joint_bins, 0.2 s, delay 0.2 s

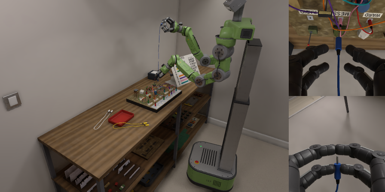R joints -14 -5 76 79 56 -53 23, 580 51 688, 67 66 34, 14 -56 82, 0, tips 18 -7 129, 18 4 129, -18 12 130, -18 -11 130. L joints -24 -5 49 74 20 -93 -52, 620 -2 196, 63 -13 -77, 21 98 1, 27, tips 18 22 147, 18 -22 147, -18 -22 147, -18 21 146. Torso joints 820. Base. Camera 45 1688 921, 35 -81 -47, -92 -39 0

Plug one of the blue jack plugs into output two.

128 128 128 128 128 128 128 0 128 128 128 128 128 128 128 128 128 128 128 128 128 129 128 127 128 128 128 55 128 128 128 128 128 128 128 128 128 128 128 128 128 128 128 128
